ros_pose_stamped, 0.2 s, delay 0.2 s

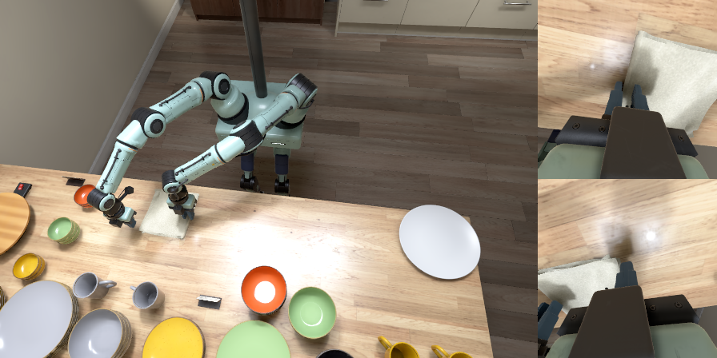R 513 -430 44, 0 0 -100, -5 -100 0, 0. L 445 -219 33, 14 0 -99, 0 -100 0, 20. Camera 842 243 1143, -47 -13 -87, -16 99 -6
right_pose: {position: {x: 0.5130, y: -0.4296, z: 0.0441}, orientation: {x: 1.000, y: -0.024, z: 0.001, w: 0.001}}
right_gripper: {position: 0.0000}
left_pose: {position: {x: 0.4446, y: -0.2186, z: 0.0326}, orientation: {x: 0.997, y: 0.000, z: 0.071, w: 0.001}}
left_gripper: {position: 0.0199}

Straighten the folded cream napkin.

right_pose: {position: {x: 0.5127, y: -0.4457, z: 0.0611}, orientation: {x: 1.000, y: -0.024, z: 0.000, w: 0.001}}
left_pose: {position: {x: 0.4451, y: -0.2156, z: 0.0396}, orientation: {x: 0.997, y: 0.000, z: 0.071, w: 0.000}}
